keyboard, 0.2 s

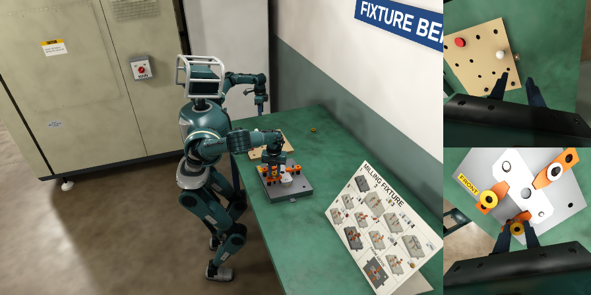R 148 981 1152, 0 100 0, 96 0 -27, 27. L 137 922 1655, 0 100 0, 29 0 96, 38. Base. Camera 1085, -6 57 82, 99 11 0

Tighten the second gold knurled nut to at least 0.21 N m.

R> x27
